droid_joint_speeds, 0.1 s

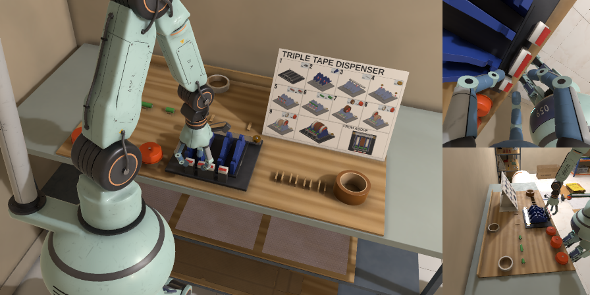R joints 23 12 144 10 17 145, 248 -112 96, 0 0 -100, -100 -4 0, 46, tips 0 -31 146, 27 15 146, -27 15 147. Torso joints 280. Base. Camera -612 -445 1035, 69 21 -69, 32 -95 3

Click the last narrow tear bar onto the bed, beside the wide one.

[-0.19, -0.03, 0.09, -0.04, -0.07, 0.22, 0.68, 0.000, 0.000, 0.000, 0.000, 0.000, 0.000, 0.000, 0.000, 0.000, 0.000, 0.000, 0.000, 0.00]
